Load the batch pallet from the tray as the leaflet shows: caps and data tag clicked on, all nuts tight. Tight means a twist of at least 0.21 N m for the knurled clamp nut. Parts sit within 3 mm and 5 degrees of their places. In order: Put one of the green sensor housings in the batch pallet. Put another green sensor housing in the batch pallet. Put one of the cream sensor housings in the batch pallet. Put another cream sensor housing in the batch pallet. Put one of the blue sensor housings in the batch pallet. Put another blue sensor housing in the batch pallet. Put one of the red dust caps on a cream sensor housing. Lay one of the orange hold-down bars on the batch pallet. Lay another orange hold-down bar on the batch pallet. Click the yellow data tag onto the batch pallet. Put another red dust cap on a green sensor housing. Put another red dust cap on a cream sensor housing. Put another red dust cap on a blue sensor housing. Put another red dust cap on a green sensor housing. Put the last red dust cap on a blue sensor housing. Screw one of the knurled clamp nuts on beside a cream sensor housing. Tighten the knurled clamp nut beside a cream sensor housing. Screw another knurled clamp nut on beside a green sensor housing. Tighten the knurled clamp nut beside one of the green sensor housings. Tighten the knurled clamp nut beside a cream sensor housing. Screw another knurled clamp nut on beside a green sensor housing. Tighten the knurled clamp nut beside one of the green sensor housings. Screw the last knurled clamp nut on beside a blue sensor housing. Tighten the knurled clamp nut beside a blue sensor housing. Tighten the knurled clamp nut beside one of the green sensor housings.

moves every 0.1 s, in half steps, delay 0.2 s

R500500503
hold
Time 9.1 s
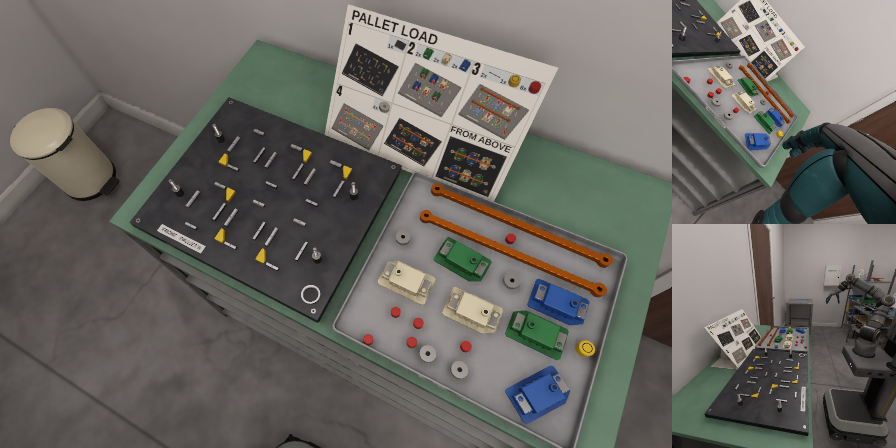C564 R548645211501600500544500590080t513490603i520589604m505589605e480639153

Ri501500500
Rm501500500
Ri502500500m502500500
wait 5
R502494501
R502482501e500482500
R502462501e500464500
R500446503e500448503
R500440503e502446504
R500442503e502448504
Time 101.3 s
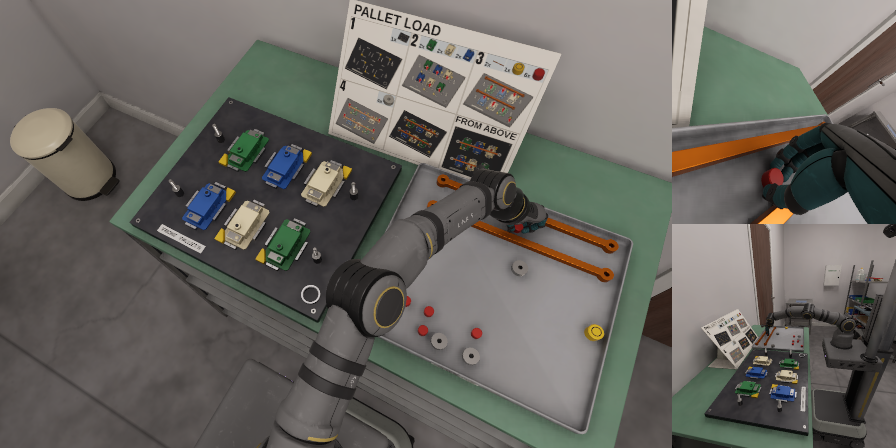C564 R583714351499600500600501502011t512527604i520553605m505551604e502648296

R502496499t501510497i498493498m500497499
R502490499t501508498i498495499m500498499
R500480500
R500468500
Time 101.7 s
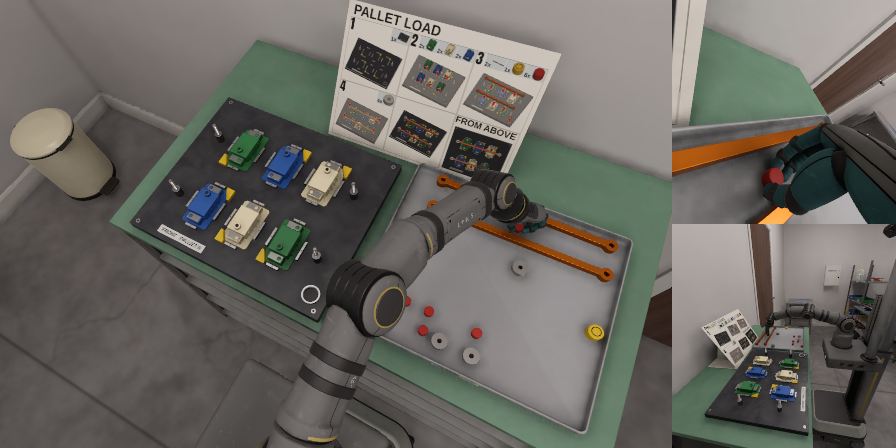C564 R583714351499600500600501502011t512528604i520553605m505551605e502648296

R500464500i499494498
R500466500
R500476500
hold
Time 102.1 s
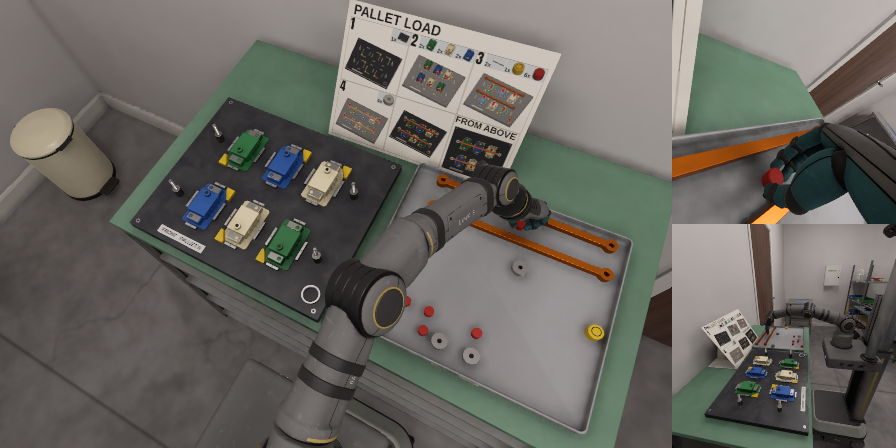C564 R583709351499600500600501502012t512527604i520553605m505551605e502646295

R502494499
hold
hold
hold
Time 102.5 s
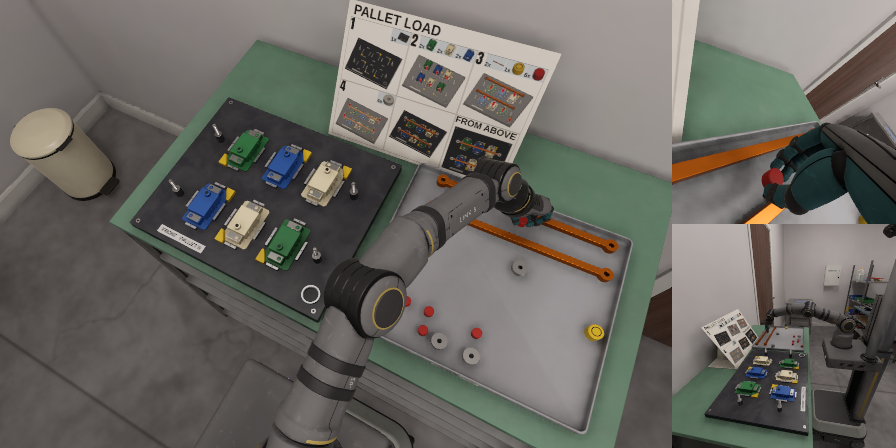C564 R583707351499600500600501502012t512527604i520553605m505551604e502645295

R483490503500488500500
R463482512500472500500e467460497
R429476523500448500500
R403478530500430500500
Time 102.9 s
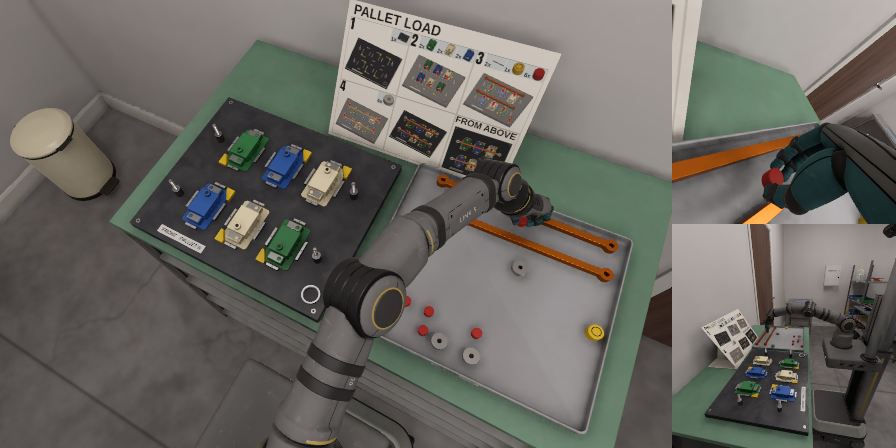C564 R581705352499600500600501509012t512527604i520553605m505551604e500642295

R384478537500418500500t502510497i499493498m500497499
R378480539500414500500t502512497m500496499
R376480540498412501500t502512496i499492498
R374480539498412501500
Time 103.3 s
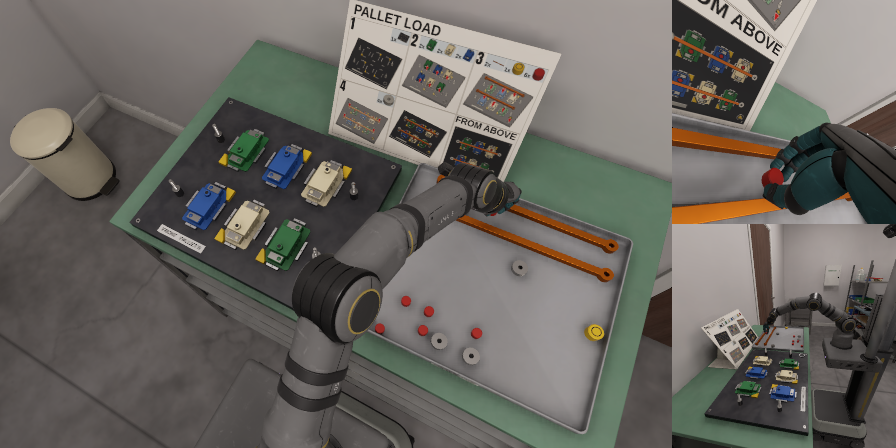C564 R563702358500600500586500551012t513527604i520553605m506551605e493628289

R373480542498414501500
R373480542501414502500
R376482543501414502500
R376480540501414502500
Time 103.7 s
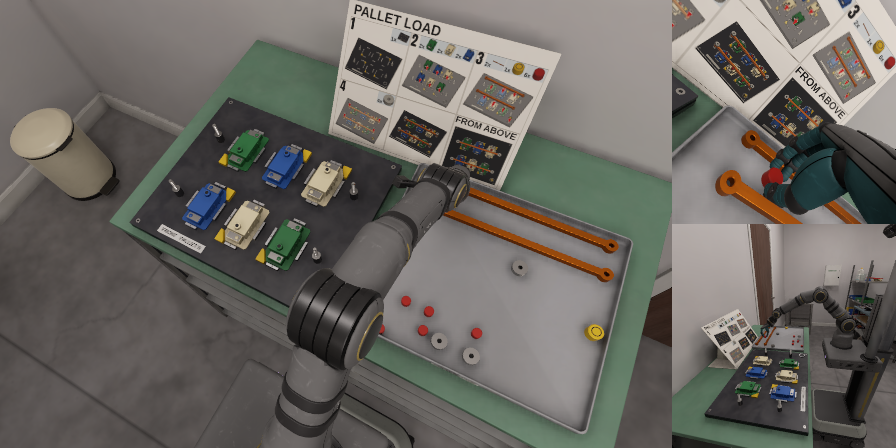C564 R541699366501600499550501587011t513528604i520553606m506551605e495620281

R377482542499414503500
R377482542499414503500
R377488542499412503500
R376490543499412503500
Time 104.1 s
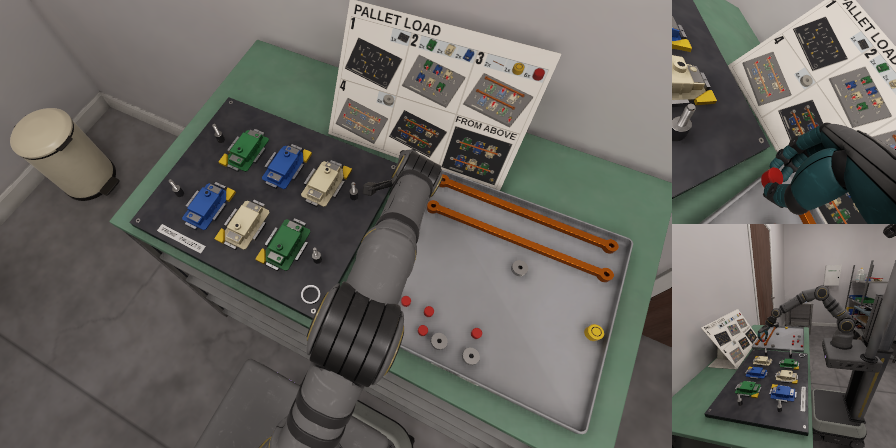C564 R519696373502600499500501600011t513528604i520553606m506551605e500621278

R376494543500412504500
R379498541500414504500
R392508535499422503500
R408516530501432502500
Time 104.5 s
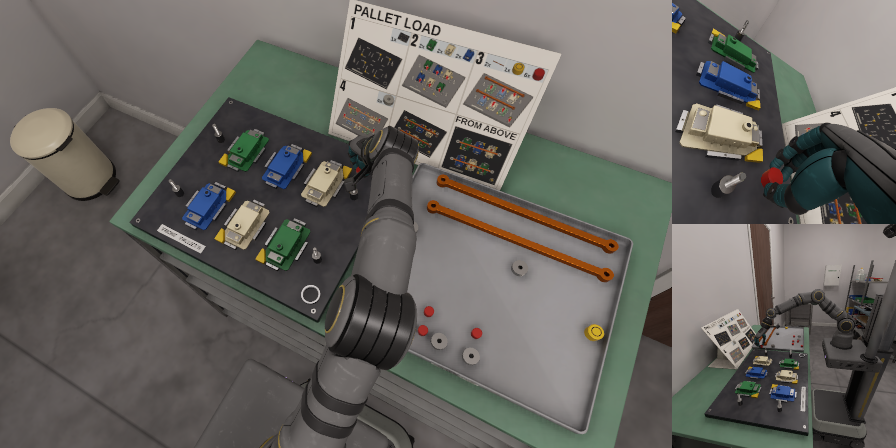C564 R498695381501600499450501586011t513528604i520553606m506551605e503629285

R437524521501452502500
R463524512501472502500
R486518504500488500500t502509497m499497499
Rt502507498i498493497m500498499
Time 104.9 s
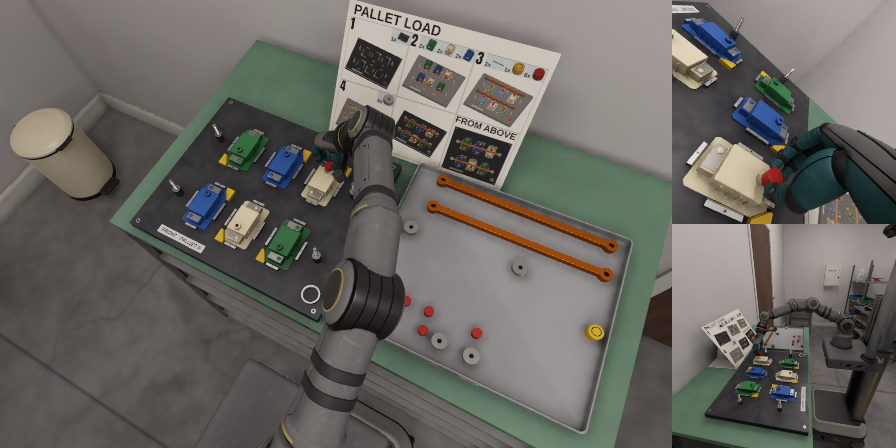C564 R484698385501600500424501565011t513528604i520553606m506551605e501640293

Rm500498499
Ri499493498
Rt501508498
hold
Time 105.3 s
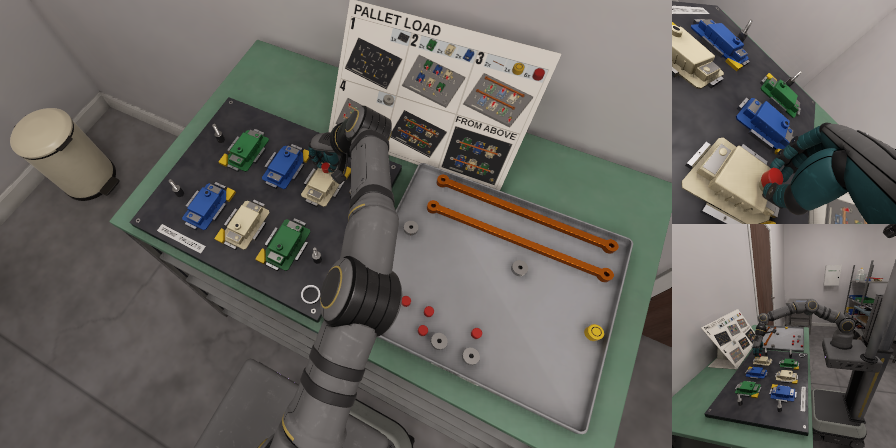C564 R484699386501600500423501564012t513527604i520553605m505551605e500641294

R504500502
R503500505501500502500
hold
hold
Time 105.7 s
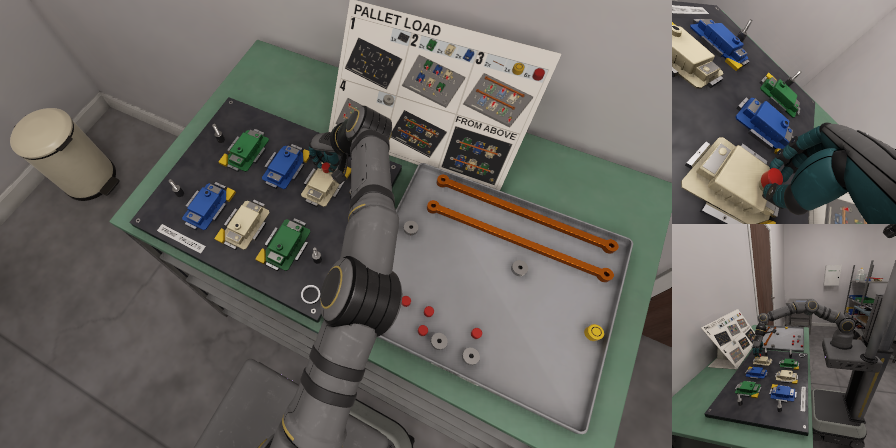C564 R484700386501600500423501564012t513527604i521552605m505551605e500642294

hold
R502500499
R503502498
R503508498
R502512499
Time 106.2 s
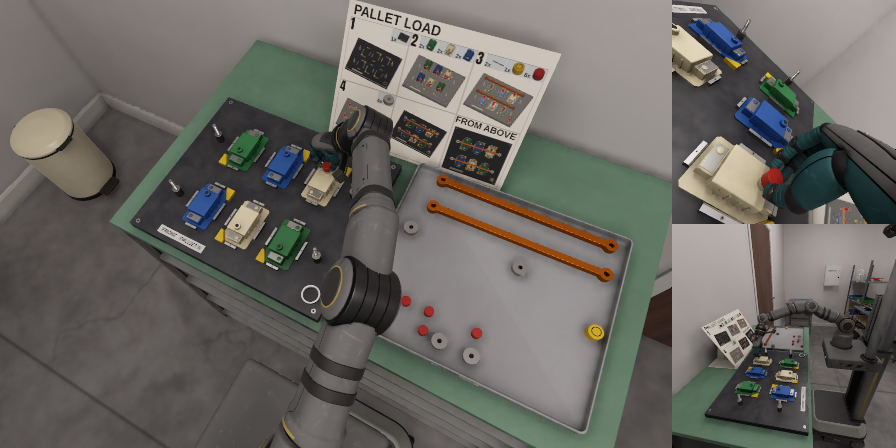C564 R484700386500600500423500564012t513527604i521552605m505551605e500642294

R501514497
R500516500
R502514499
hold
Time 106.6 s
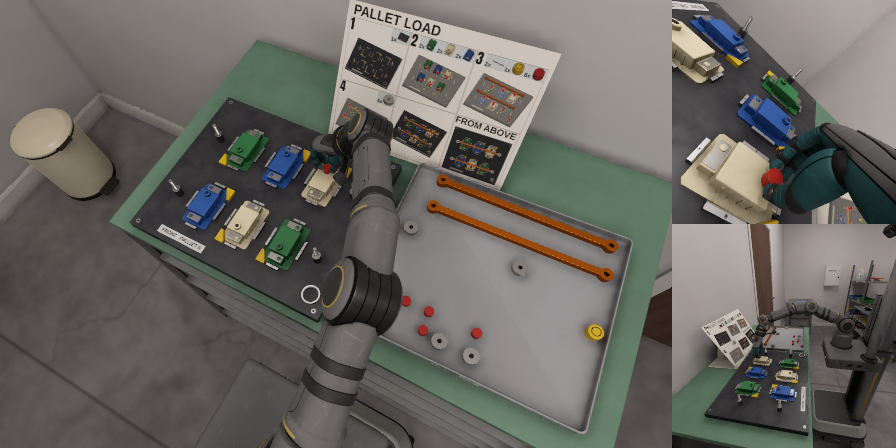C564 R484702386500600500423500564012t513527604i521552605m505551605e501643294

R502502499
R500496500t502510497i498493497
R502494499t502512496i498492497
R502492499m500497499
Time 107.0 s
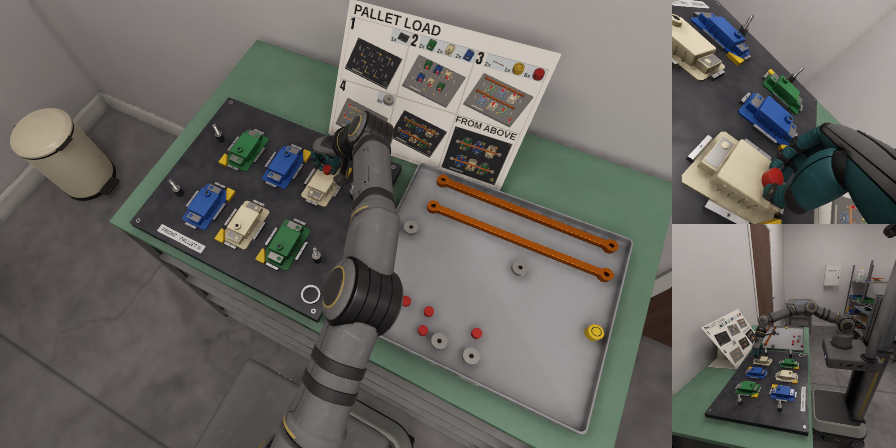C564 R484703386500600500423500564012t513527604i520552605m505551605e501643294

Rt502508498i499494498m500499500
hold
hold
hold
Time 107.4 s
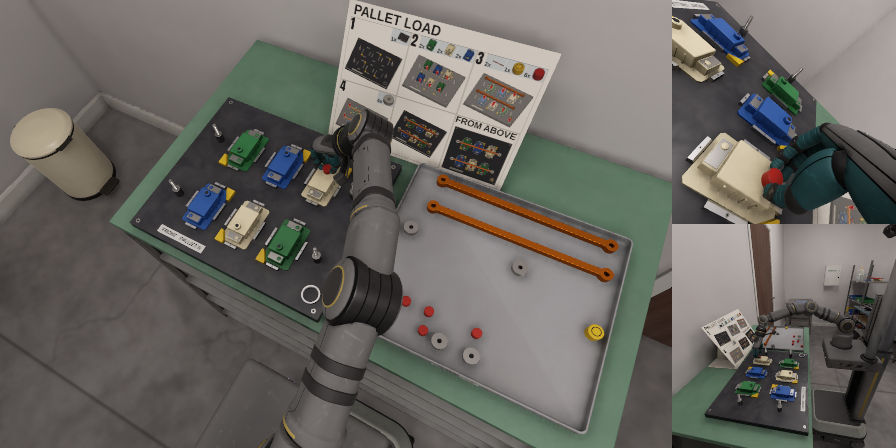C564 R484702386500600500423500564012t513527604i520552605m505551605e501643294

hold
R502500499
R502502499t501506499i499495499m500499500
R502504499t500502500i500498500
R502500499t500499500i500501500m500501500
R500480500t500499500
R503458498t500498500i500502500m500502500
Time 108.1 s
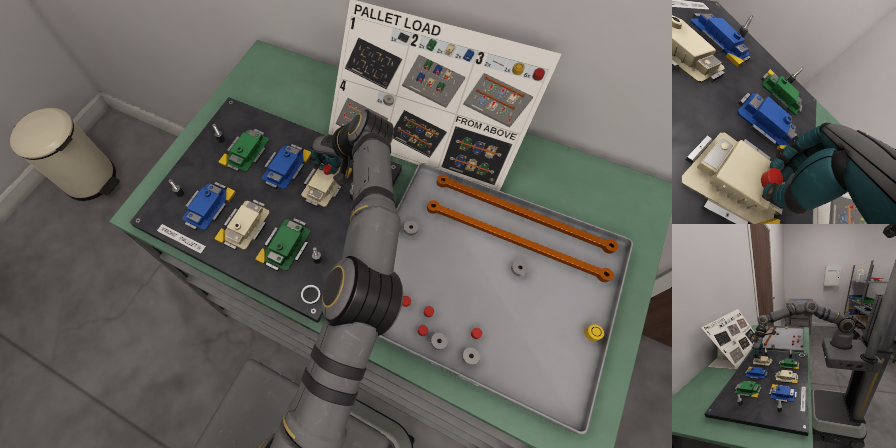C564 R484702386500600500423500564013t513526605i521553606m505551605e501643294

R520442490500508500500t500498500i500502500m500503500
R544440480500518500500t500497500i500503500m500505500
R582454465500534500500
R614472452500546500500i500501500m500502500
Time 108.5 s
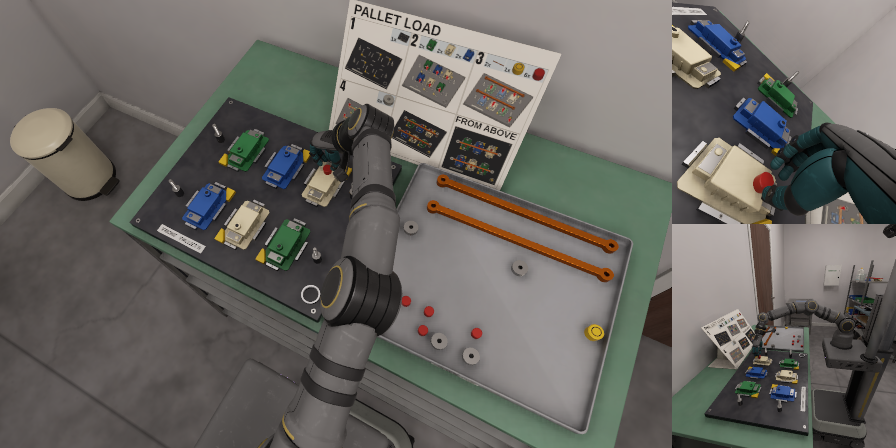C564 R486696386501600500425500566018t512524605i521555605m505554605e501638292

R635490444500554500500
R640500440500556500500
R640506440500556500500
R638510442500554500500
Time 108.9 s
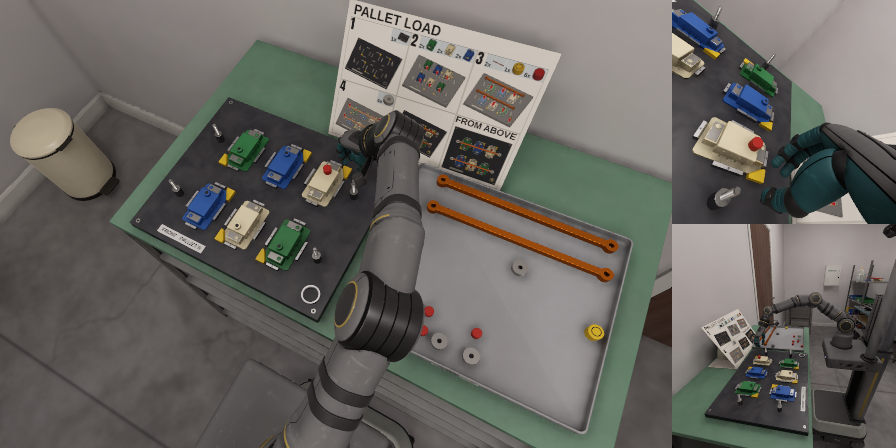C564 R505691378501600501445500583022t512522605i520557605m505557605e508628280

R639512443500554500500
R639514443498554501500
R639518443499554498500
R638522442499552498500
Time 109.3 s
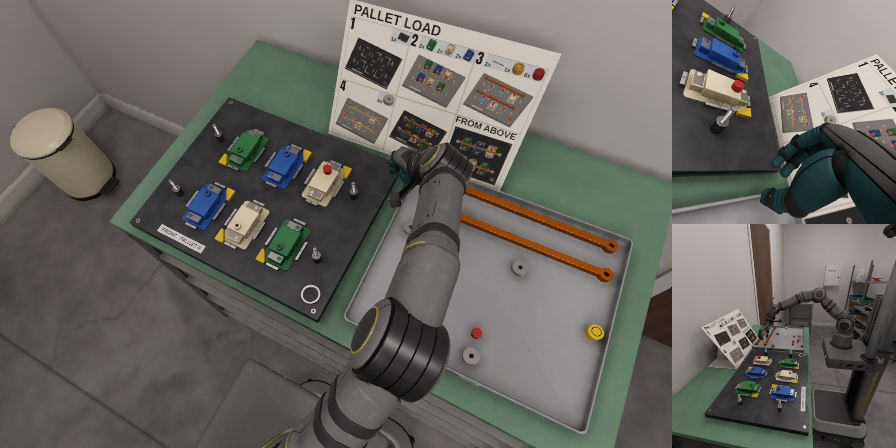C564 R529693367500600501475499597022t512522605i521557605m505557605e511624272

R638522442499552498500
R638522442500554500500
R637524444500556500500
R632526447500554500500
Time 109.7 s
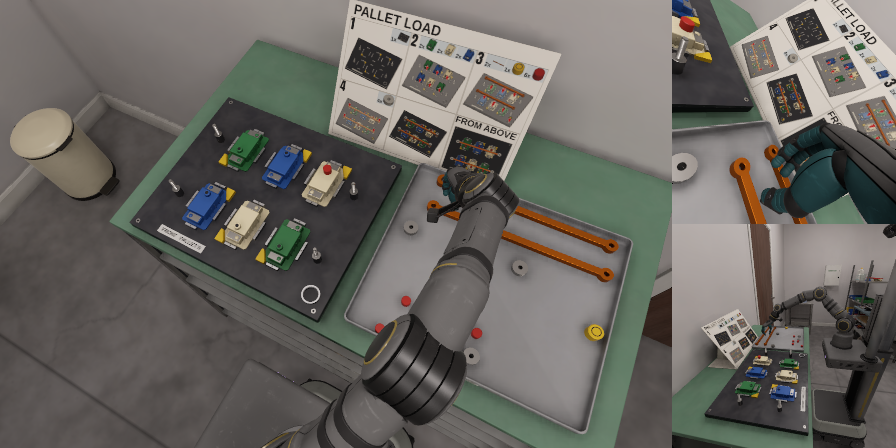C564 R553697357501600500507500600022t512522605i521557605m505557605e515624268

R616530455499548498500
R594530462499540498500
R562530475499528498500
R535524485502516499500
